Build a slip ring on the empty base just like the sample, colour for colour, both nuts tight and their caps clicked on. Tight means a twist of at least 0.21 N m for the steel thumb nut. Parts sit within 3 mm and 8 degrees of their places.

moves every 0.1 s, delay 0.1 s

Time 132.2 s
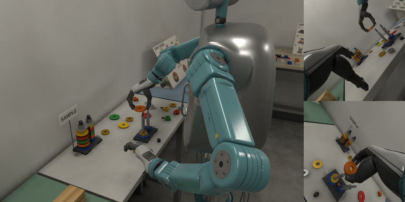C526 R484633515499600502400499508049t515515624i521578626m504578626e520596584 L482654446459577549549564441096t515512623i521394624m504394625e541588359

R505503500
R502503500
hold
R500501500
hold
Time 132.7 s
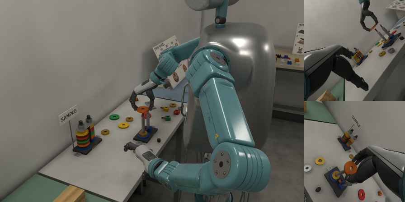C526 R486634516500600503400500506049t515515624i521578626m504578626e521596585 L482654446459577549549564441096t515512623i521394624m504394625e541588359

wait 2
R500500500500500501500
hold
R500502500
R500504499
R500505499
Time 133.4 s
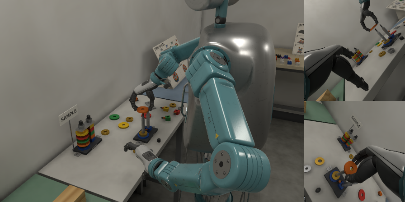C526 R486635516499600503400499506049t515515624i521578626m504578626e521597585 L482654446459577549549564441096t515512623i521394624m504394625e541588359

R500505500
R500506500
R500506500
R500506500
R501506500
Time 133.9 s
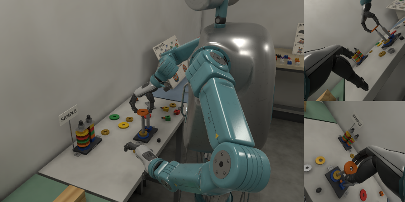C526 R486638515499600503400499506049t515515624i521578626m504578626e522598585 L482654446459577549549564441096t515512623i521394624m504394625e541588359

R501506500
R500506500
R500506500
R500506500
R500505501e500499501
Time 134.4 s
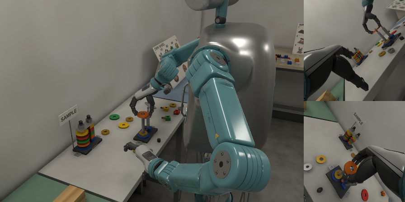C526 R486641515499600503400499506049t515515624i521578626m504578626e523599585 L482654446459577549549564441096t515512623i521394624m504394625e541588359

R499505501
R499505501
R500506500
R501506500
R501506500
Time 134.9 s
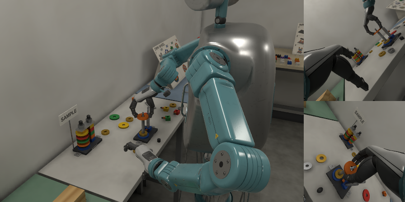C526 R486644516499600503400499506049t515515624i521578626m504578626e524600585 L482654446459577549549564441096t515512623i521394624m504394625e541588359

R500506501
R500506501
R499506500
R499506500
R499506500
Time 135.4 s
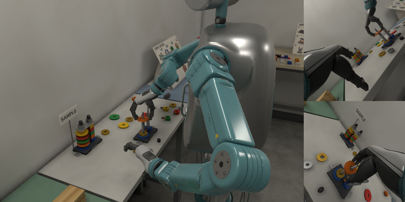C526 R486647516499600503400499506048t515515624i521578626m504577626e525601585 L482654446459577549549564441096t515512623i521394624m504394625e541588359

R500506500
R500506500500500501500t500505500i500498500
R500505500i500498500m500499500
R500505500t500505500
R499505500
